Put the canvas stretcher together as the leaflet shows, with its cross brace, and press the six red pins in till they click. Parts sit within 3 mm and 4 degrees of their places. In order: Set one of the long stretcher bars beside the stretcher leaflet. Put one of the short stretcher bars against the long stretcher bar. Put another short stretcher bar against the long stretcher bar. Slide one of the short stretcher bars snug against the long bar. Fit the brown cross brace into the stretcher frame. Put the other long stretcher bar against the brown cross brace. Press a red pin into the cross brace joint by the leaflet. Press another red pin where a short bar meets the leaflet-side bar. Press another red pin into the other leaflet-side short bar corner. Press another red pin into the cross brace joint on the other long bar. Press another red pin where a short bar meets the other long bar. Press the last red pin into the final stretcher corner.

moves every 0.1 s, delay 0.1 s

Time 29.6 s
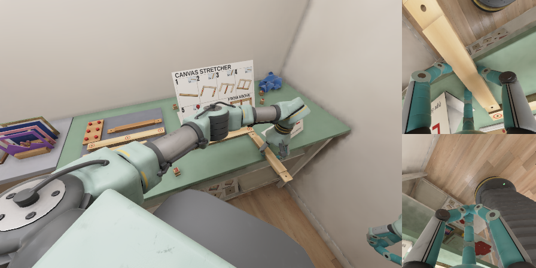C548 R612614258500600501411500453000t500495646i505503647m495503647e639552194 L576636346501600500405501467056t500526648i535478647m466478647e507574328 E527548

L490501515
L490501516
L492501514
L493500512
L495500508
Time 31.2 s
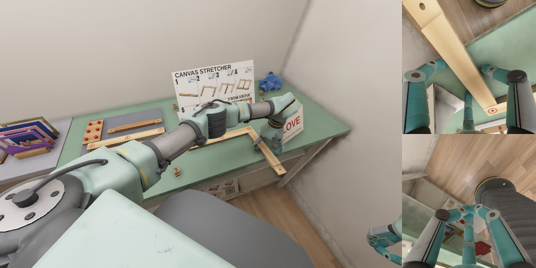C548 R612614258500600501411500453000t500495646i505503647m495503647e639552194 L573637353501600500406501467085t500537646i549469647m451470648e506573329 E527548

Lt500499500
hold
Lt500499500m500501500
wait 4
L496498499
hold
hold
hold
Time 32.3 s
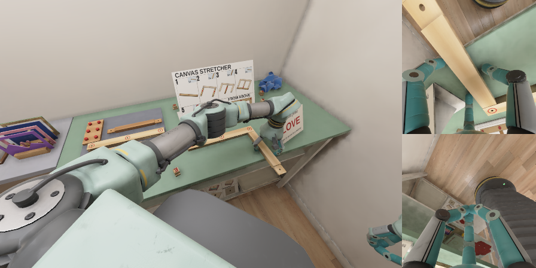C548 R612614258500600501411500453000t500495646i505503647m495503647e639552194 L573636353501600500405501467085t500536647i550471647m450471647e505573329 E527548

hold
L498487500
L496475501500501500500
L487460502501504500500
L475453502500509500500
L460458504500515500500
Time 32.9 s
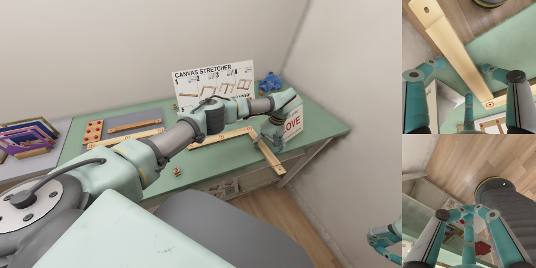C548 R612614258500600501411500453000t500495646i505503647m495503647e639552194 L572631354501600500405501468085t500536647i550471647m450471647e504570331 E527548

L446469507500521500500
L435483509500525501500
L428492510500528501500
L423496510499530501500
L420498510499531501500
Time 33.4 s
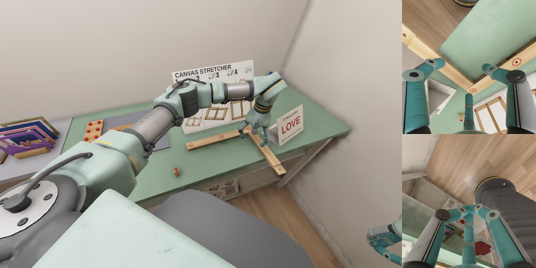C548 R612614258500600501411500453000t500495646i505503647m495503647e639552194 L553620356501600501400501495085t500536647i550471647m450471647e482564344 E527548

L418498510499531501500
L418497511500531501500
L419497513499530501500
L423497514499529500500
L435498512499525500500
